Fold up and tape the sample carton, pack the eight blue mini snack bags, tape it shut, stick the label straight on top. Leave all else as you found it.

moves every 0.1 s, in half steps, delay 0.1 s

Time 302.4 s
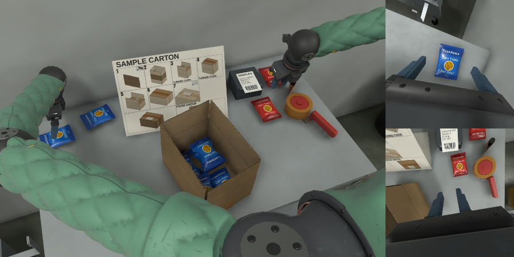C552 R577709457489596524592500540030e702615443 L372752441468594485451497587110e414643338

L501522498
L500530500500500500497
L504540501500498500507
L503546503
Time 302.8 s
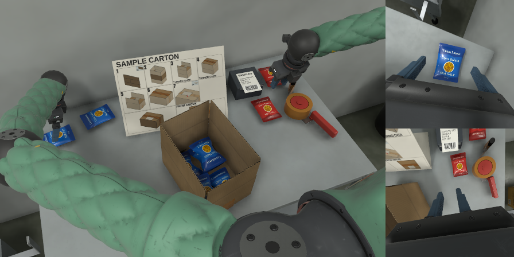C552 R577709457489596524592500540030e702615443 L372759441469594485451498587107e416647341

L502550501
L502548501
L502542501
L501534498502500501497
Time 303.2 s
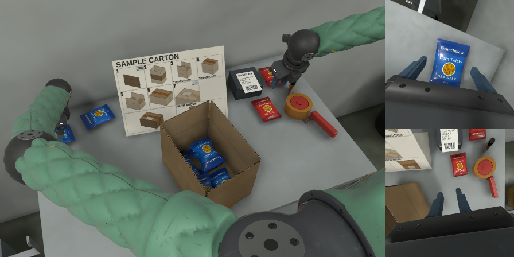C552 R577709457489596524592500540030e702615443 L372769442469594485450498587107e422654345

L501524498
L501514498499498502507
L502508499
L502500499500500500500
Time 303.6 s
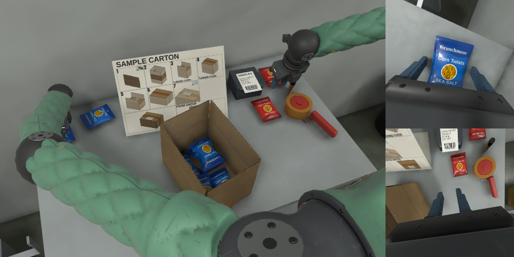C552 R577709457489596524592500540030e702615443 L372774442469594484450497586104e424658347

hold
hold
hold
hold
L502496499500500500460
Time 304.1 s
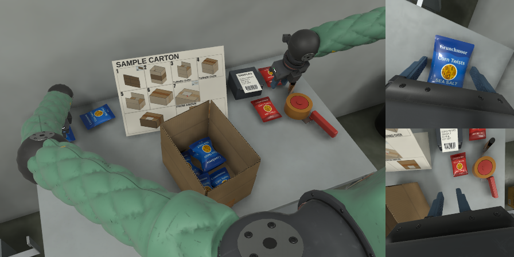C552 R577709457489596524592500540030e702615443 L372774442469594485450497586104e424658347

L502496499500500500460
L503496497500500500460
L501494496500500500461
hold
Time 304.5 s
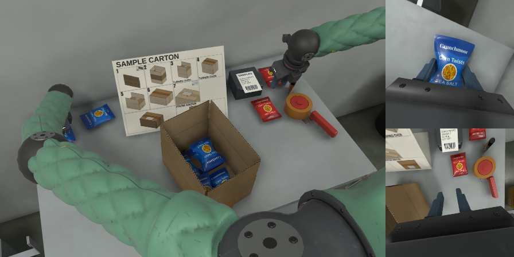C552 R577709457489596524592500540030e702615443 L372774442469594485450498586061e424658347

hold
hold
hold
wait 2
L501484496
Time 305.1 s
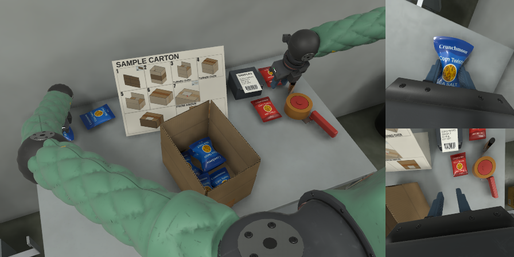C552 R577709457489596524592500540030e702615443 L372774442469594485450498586041e424658347

L501470496
L503452497499502502497
L509440496500504500496
L521426493500512500500
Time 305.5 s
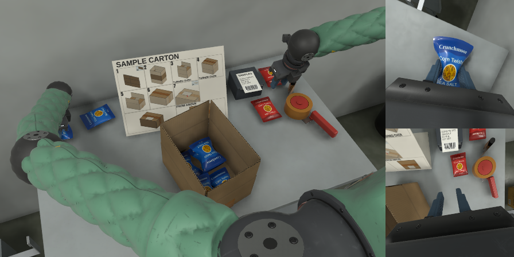C552 R577709457489596524592500540030e702615443 L372768442468594485451497587037e420652343

L536418489498520501500
L549420486496526501500
L558424485494528500500
L562426486494530500500e483456487
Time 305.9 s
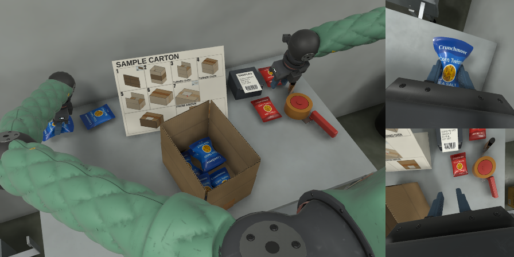C552 R577709457489596524592500540030e702615443 L380752440466593488464499593037e411641334

L563426488494532500497
L564424486494532500496
L561430481494530500500
L563428482493532502500
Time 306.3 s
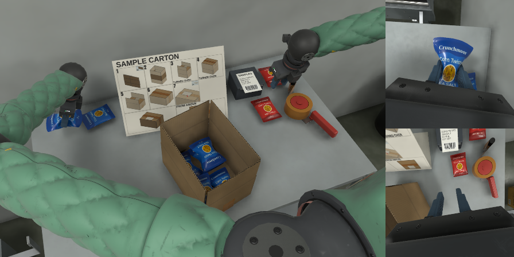C552 R577709457489596524592500540030e702615443 L392738437463592492485502599034e406631327

L565428480493532502500
L567432481494532500500
L569436483494532500500e495470495
L573442482494530500500e498470501
